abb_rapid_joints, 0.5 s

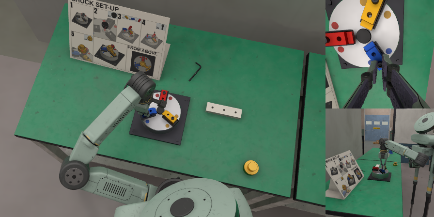R joints -72 108 63 118 61 105 63, 588 54 970, 0 0 -100, -90 44 0, 9. Torso joints 567. Base. Camera 124 72 2256, 34 -7 -94, -16 -99 1
MoveAbsJ [-72.1,107.5,62.6,117.8,60.9,104.6,62.5], vmax, fine, tool0;
g_MoveTo 8.5;
Set_torso [567.3];
Set_base [0.0,0.0,0.0];

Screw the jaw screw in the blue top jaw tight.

MoveAbsJ [-72.2,107.5,62.6,118.0,60.7,104.3,129.7], vmax, fine, tool0;
g_MoveTo 0.0;
Set_base [-0.2,0.0,0.0];
